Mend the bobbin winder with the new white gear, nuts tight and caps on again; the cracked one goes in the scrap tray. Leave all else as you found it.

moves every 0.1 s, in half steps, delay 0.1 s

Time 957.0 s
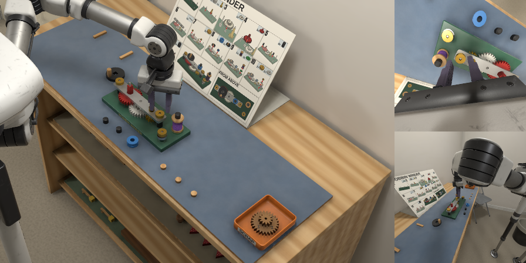C546 R492786544500600500400500506033e406717572

R502516501502412501500e505484494
R500516500500424500500
R500514500500436500500
R499512502500448500500
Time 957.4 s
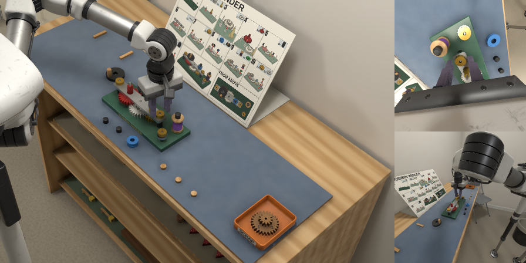C546 R492790544500600500418500443033e407714571

R500510500500462500500
R500510500500480500500
R500508500500492500467
hold
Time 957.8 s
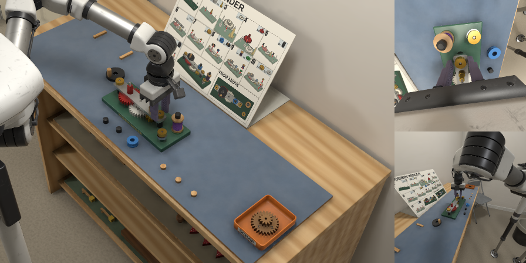C546 R492792544500600500437500422033e408712570

R500502500
hold
hold
hold
hold
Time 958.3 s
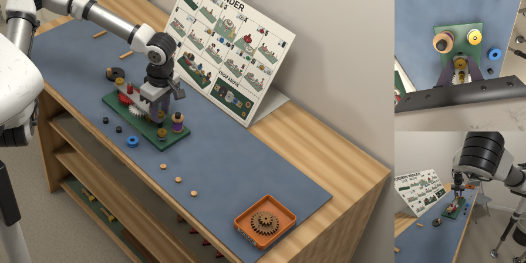C546 R492793544500600500438500422033e408712570

hold
hold
hold
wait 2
R502498501500514500500
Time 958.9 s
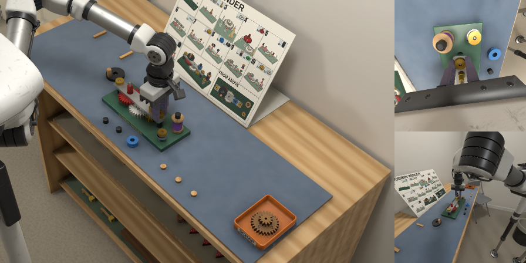C546 R492793544500600500438500422023e408712570

R502498501500528500500
R502498501500538500500
R502498501500546500500
R501498498500556500500
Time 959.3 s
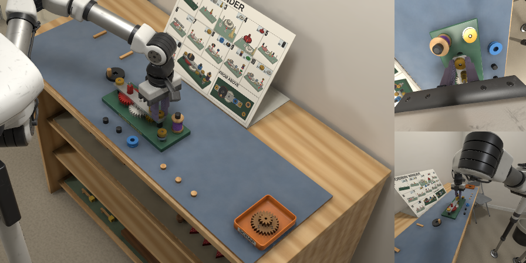C546 R492793544500600500423499437022e408713571

R500498500501564498500
R500498500500574500500
R500498500500582500500e497526510
R500498500500586500500
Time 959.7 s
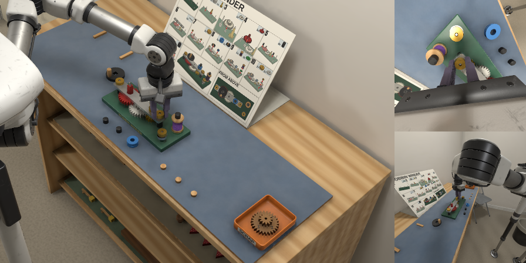C546 R492793544500600500402500482022e407717572

R500498500500588500500
R500498500500590500500
R500498500500592500500
R500498500500592500500
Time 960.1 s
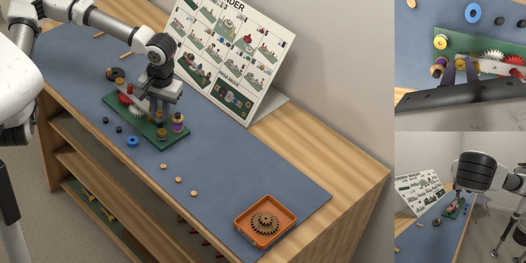C546 R491793544500600500411500545022e407722574

R500498500500590500500
R500498500500590500500
R500498500500592500500
R500498500500592500500e499524504
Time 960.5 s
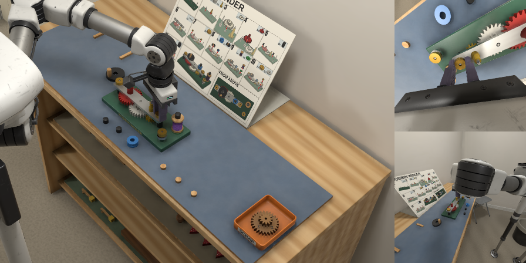C546 R491793544500600500458500591022e407725574

R500498500500590500500
R500498500500590500500
R500498500500592500500
R500498500500592500500
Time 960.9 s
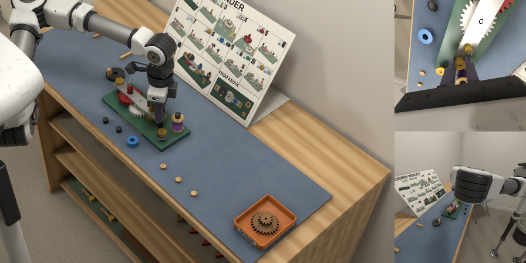C546 R491793544500600500524500597022e407730575

R500498500500590500500
R500498500500590500500
R499498502500592500500
R499498502500592500500
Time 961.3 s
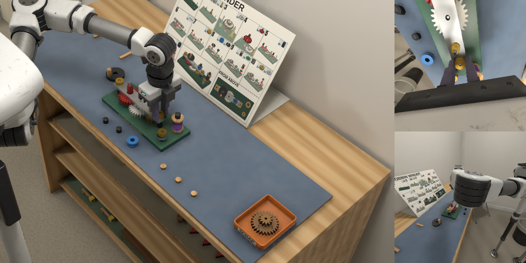C546 R492793544500600500579500561022e407733576

R500498500500590500500
R500498500500590500500
R500498500500592500500
R500498500500592500500
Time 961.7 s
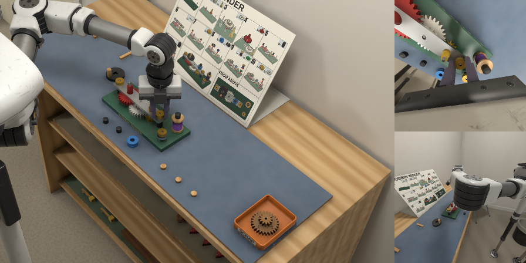C546 R492793544500600500600500499022e407735576

R500498500500590500500
R500498500500590500500
R500498500500592500500
R502498501500590500500
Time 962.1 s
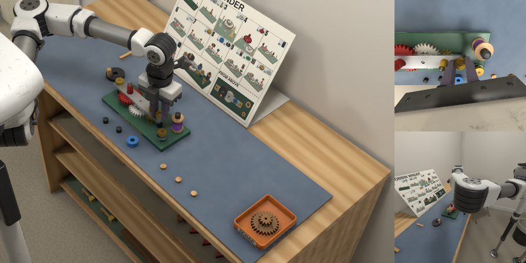C546 R492793544500600500578500437022e407737576

R502498501500586500500
R502498501500580500500e502514501
R502498501501574498500
R502498501501566498500
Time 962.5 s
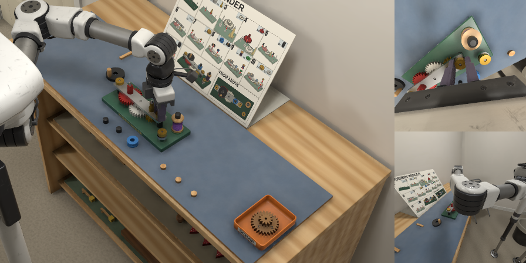C546 R492793544500600499527500404022e407740576

R502498501501556498500
R502498501500546500500
R500498500500536500500
R500498500500522500500
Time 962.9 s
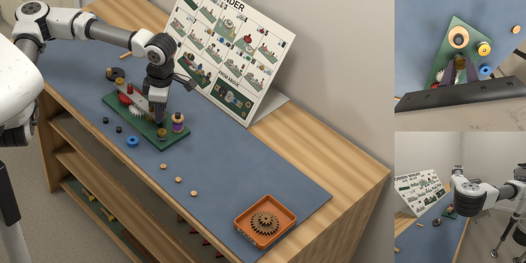C546 R492793544500600500488500401022e407741576

hold
hold
R500498500501500498514
R500498500501500498511
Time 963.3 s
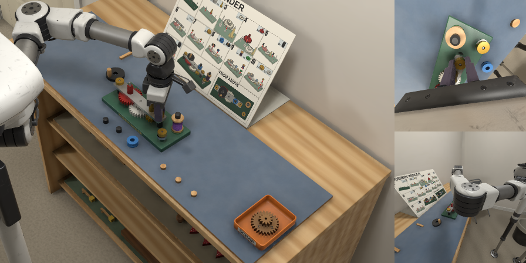C546 R492793544500600500481500402022e407741576

hold
hold
R500498500
R500490500
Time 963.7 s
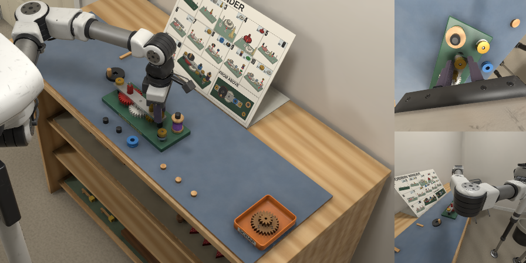C546 R492793544500600500481500402033e407741576

R501480498
R500476500500496500500
R502478501500490500500
R499484502499478502500
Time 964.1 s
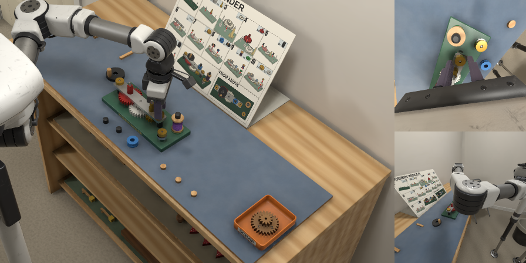C546 R492788544500600500483500401033e407739576

R500490500499464502500
R500496500500450500500
R500498500500440500500
R500500500500426500500
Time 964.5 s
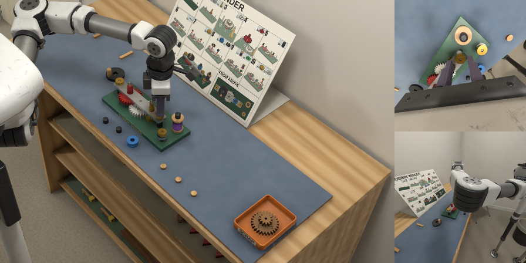C546 R492787544500600500513500401033e408737576

R500500500500414500500
R500498500500404500500
R500498500500396500500e498486499
R500498500500392500500
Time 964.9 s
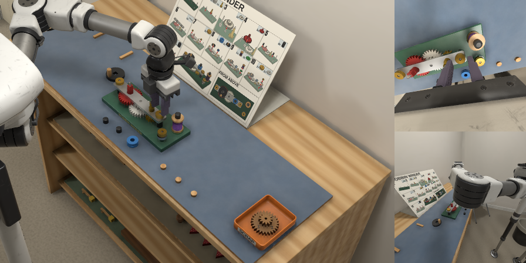C546 R492786544500600500570500429033e407733576

R500500500500392500500
R500500500500392500500
R500500500500392500500
R500500500500392500500
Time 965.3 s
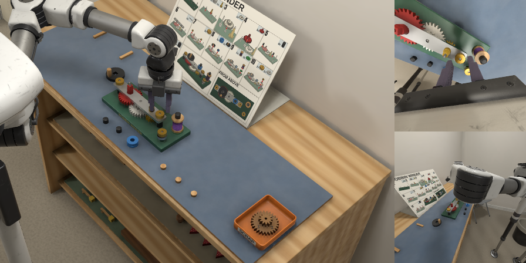C546 R492786544500600500600500501033e407729575

R497500500500392500500
R498500499500392500500
R500498500500394500500
R503498500501394498500e498480496
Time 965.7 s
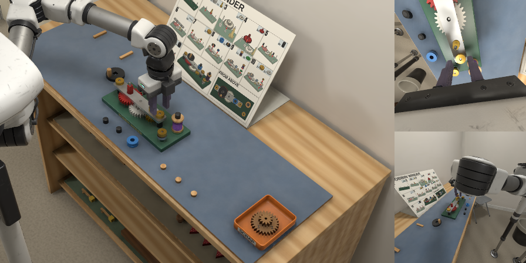C546 R491786544500600500569500572033e407724574

R500500500500392500500
R500502500500392500500
R500500500500392500500
R500498500501392498500
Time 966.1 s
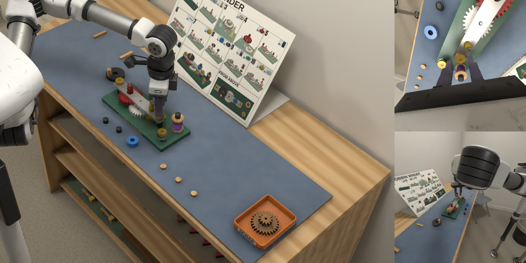C546 R492786544500600500498500600033e407719573

R499500502500392500500e497498500
R500500500500392500500e497508503
R502500501500392500500
R500500500500392500500e500504500
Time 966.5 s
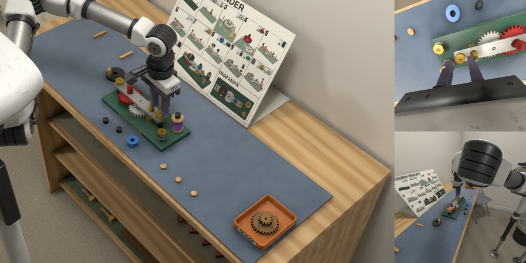C546 R491786544500600500427500568033e406717572

R500498500500392500500e499508504
R500504500500394500500
R499508502500396500500e500496500
R498512499500402500500e499516504
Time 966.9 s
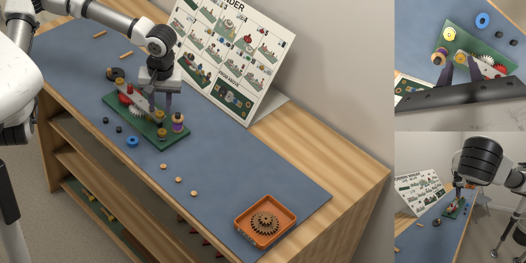C546 R492787544500600500400500496033e406716572

R500516500500410500500
R500518500500422500500
R498516499500436500500
R498514499500450500500e503498500
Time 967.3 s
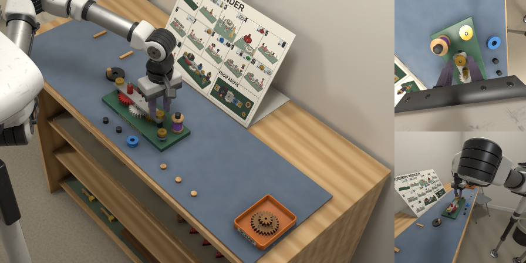C546 R491790544500600500421500438033e407716572

R500510500500462500500
R500508500500478500500
R500506500500492500467
R500504500
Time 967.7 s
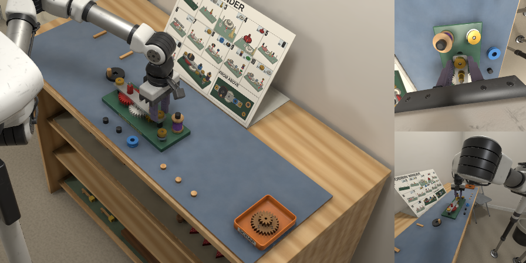C546 R491792544500600500438500422033e407716572

hold
hold
hold
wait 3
R500500500500512500500
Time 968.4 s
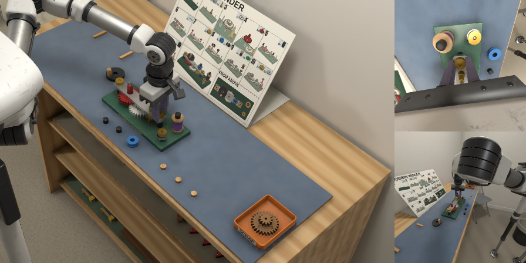C546 R491793544500600500438500422023e407716572

R500500500500524500500
R500500500500534500500
R501500498500538500500
R501500498500542500500
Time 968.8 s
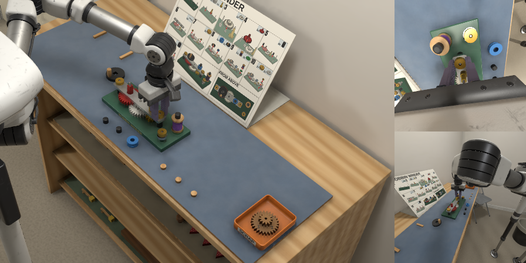C546 R491793544500600500424500435023e407717572

R501500498500548500500
R500500500500554500500
R500500500500558500500
R500498500500564500500
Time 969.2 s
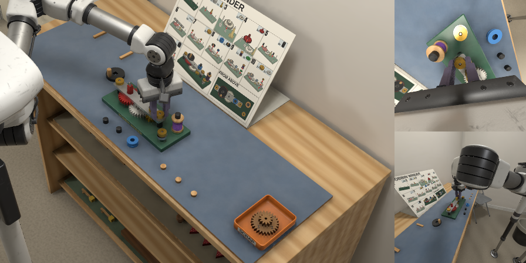C546 R491793544500600500406500466023e407719573

R501498498500570500500e502520504
R501500498500574500500
R503500500500578500500
R503500500500580500500
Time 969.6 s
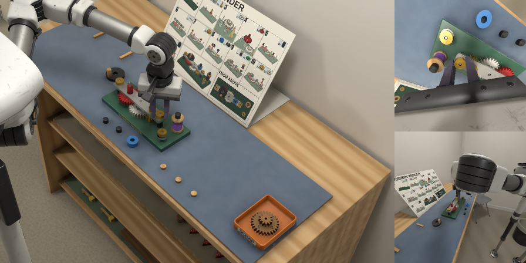C546 R492793544500600500402500518023e407723574

R501500498500580500500
R501500498500582500500
R501502498500582500500
R501500498500582500500
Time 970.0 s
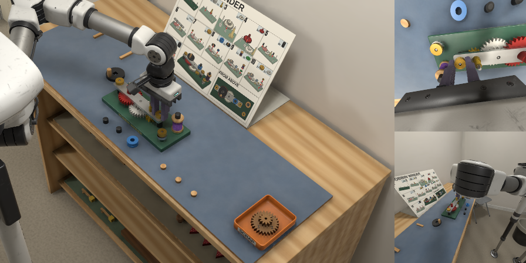C546 R492793544500600500429500570023e407726575

R498500499500580500500
R498500499500580500500
R498500499500578500500e499520504
R498500499500574500500
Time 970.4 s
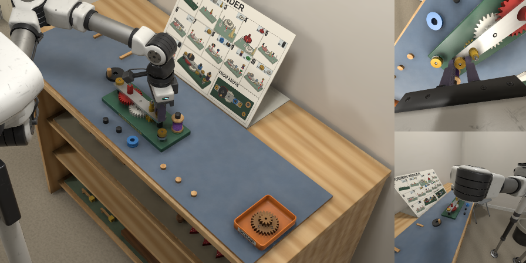C546 R492793544500600500480500598023e407729575

R498500499500570500500
R500500500500564500500
R501500498500558500500
R501500498500552500500
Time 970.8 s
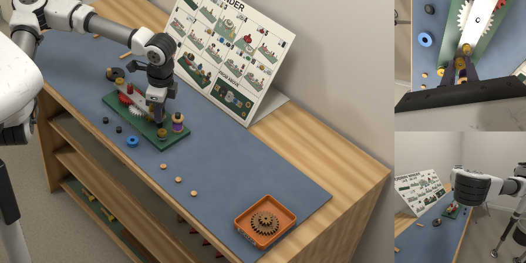C546 R491793544500600500528500596022e407732576

R502500501500548500500
R502500501500544500500
R502500501500540500500
R500500500500534500500
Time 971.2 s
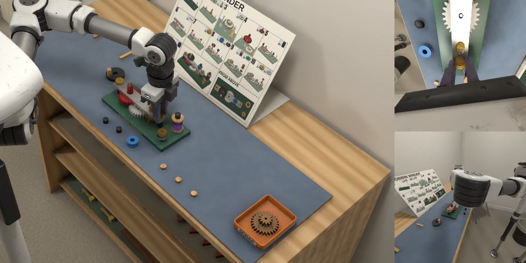C546 R491793544500600500557500582022e407733576

R500500500500528500500
R499500502500518500500
hold
hold
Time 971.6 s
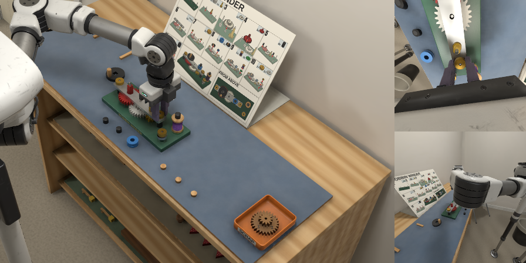C546 R491793544500600500568500573023e407733576

R500500500500512500500
R502500501500520500500
R502500501500524500500
R500500500500524500500
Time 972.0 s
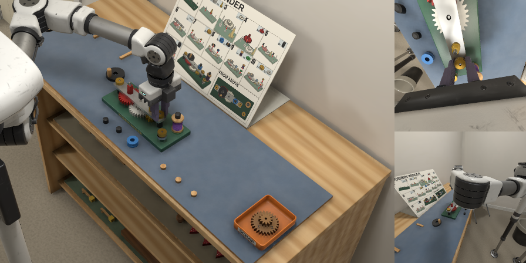C546 R492793544500600500574500568023e407734576

hold
hold
hold
R500500500500512500500
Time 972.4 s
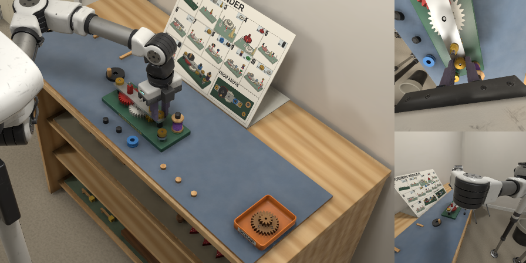C546 R492793544500600500579500562023e407734576

R500500500500520500500
R500500500500524500500
R499500502500522500500
R499500502500516500500
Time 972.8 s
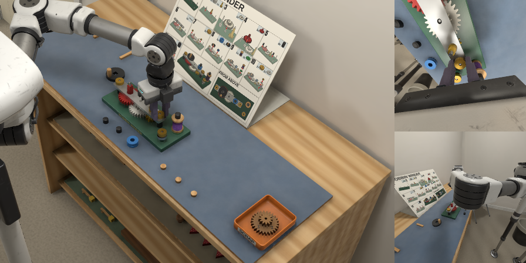C546 R491793544500600500586500552024e407734576

hold
hold
R500500500500510500500
R500498500500518500500e503508500
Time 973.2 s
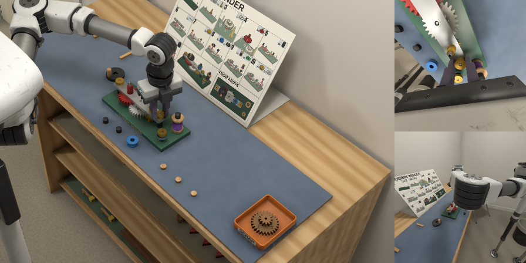C546 R491793544500600500588500547023e407735576

R501500498500522500500
R501500498500520500500
R501500498500514500500
hold
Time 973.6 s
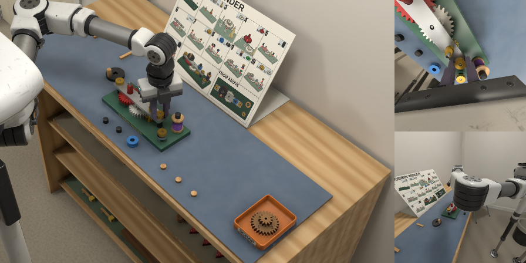C546 R492793544500600500594500534023e407736576

hold
R500500500500500500514
R500500500500500500511
hold
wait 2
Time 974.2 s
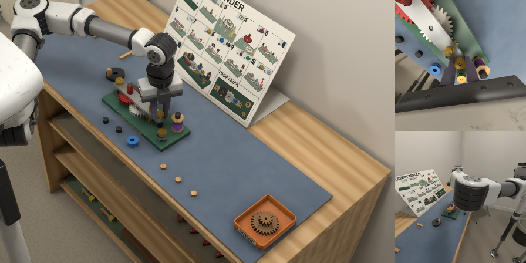C546 R492793544500600500594500533027e407736576

hold
hold
hold
R501488498
R501474498
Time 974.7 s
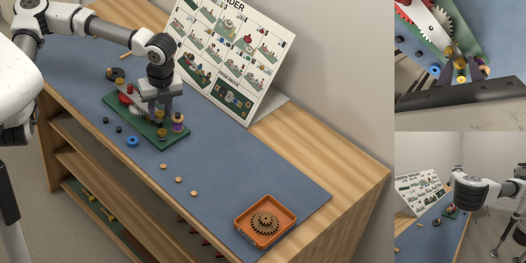C546 R492793544500600500594500533034e407736576

R502462501
R499458502500498500500
R489458494500492500500
R477466481500484500503
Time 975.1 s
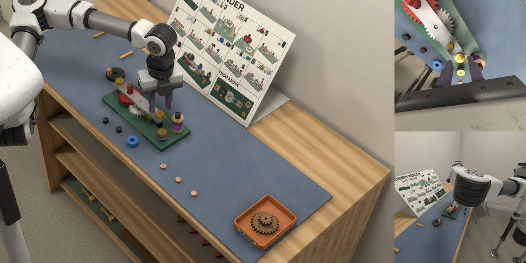C546 R491784544500600500594500534034e407732576

R463482470500476500500
R453500459500472500507
R449510458500468500500
R449512461500468500500
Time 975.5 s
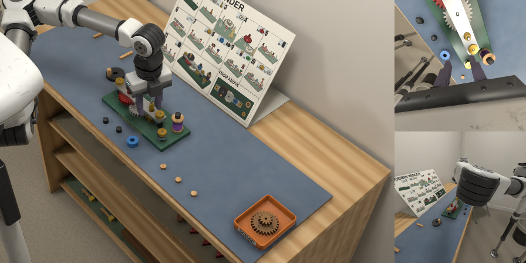C546 R483782537500600501586499550041e402729575

R452524467499472502500
R463540473499476502500
R477552481500484500500
R489554488500492500505
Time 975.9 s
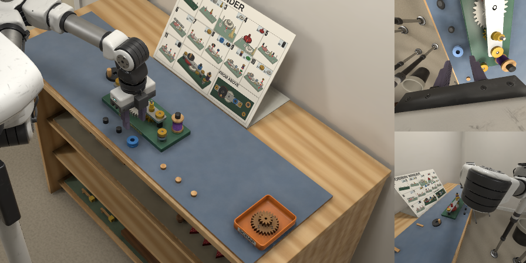C546 R474788530500600501575500567041e396729574

R497550495
R498544499
R500536500
R500532500500500500505
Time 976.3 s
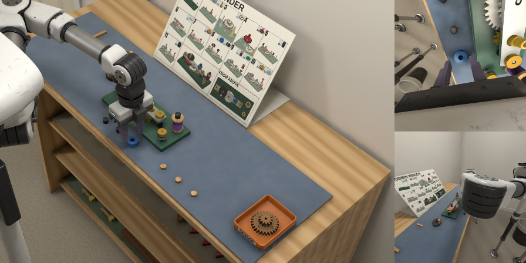C546 R473798529500600500573500568044e396733575

R500528500
R500524500e500520503
R501518498
R503514500
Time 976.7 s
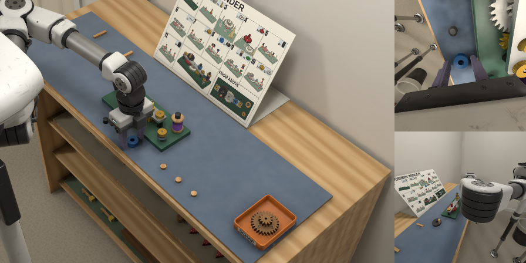C546 R473804529500600500573500568046e396737575

R503508500500500500503
hold
hold
R500500500500500500494
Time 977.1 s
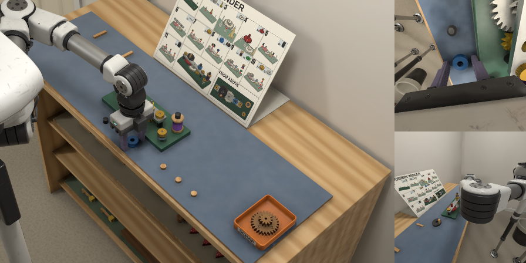C546 R474806529500600500573500568049e397738576

hold
hold
R499500502500500500496
R499498504
R500498503500500500496
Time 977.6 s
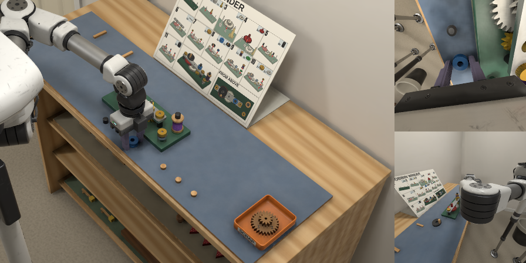C546 R474806529500600500573500568039e397738576

hold
R500500500500500500496
hold
R500500500500500500496
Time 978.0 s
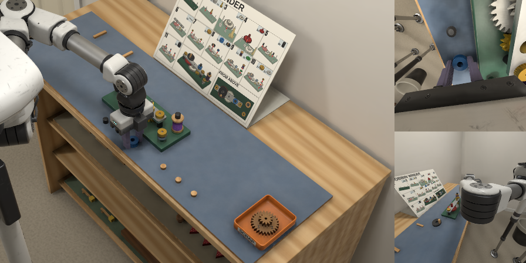C546 R474805530500600500573500568032e397738576

hold
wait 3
R498490499
R497478500
R500466500
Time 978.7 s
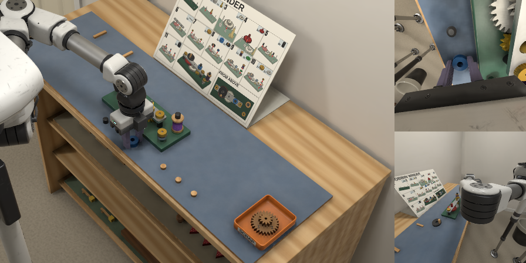C546 R474805530500600500573500568031e397738576

R501460498
R501452498
R502444501
R503436503
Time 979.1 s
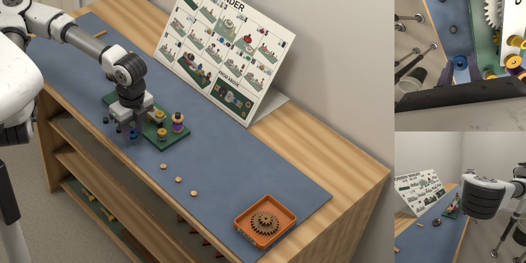C546 R474796529500600500573500568031e396733575

R505434507
R512444520
R519456536
R525472546
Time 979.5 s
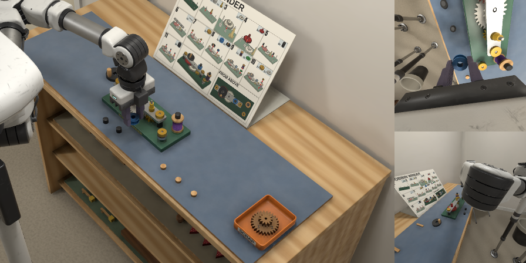C546 R475783531500600500573500568031e396727574

R528486551
R528496551
R528498548
R524498543
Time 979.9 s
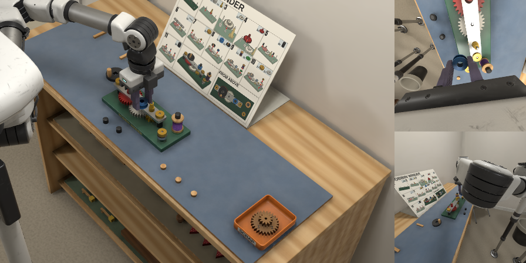C546 R481779542499600500573500568031e397726574

R521500535
R515508525
R509516518
R504518508
